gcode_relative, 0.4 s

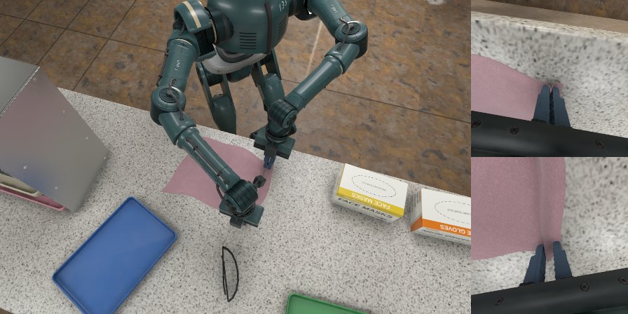R 599 -335 13, 0 0 -100, 77 64 0, 14. L 481 -176 16, 19 -23 -96, 78 63 0, 3. Camera 806 -447 891, -40 19 -89, 46 89 -1

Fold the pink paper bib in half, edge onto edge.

T1 G91 G1 X-0.1 Y-0.8 Z2.1 A0.1 B-0.4 C0.0 S5.8
T2 G91 G1 X-0.6 Y0.2 Z1.9 A-0.2 B-0.2 C-0.1 S0.0
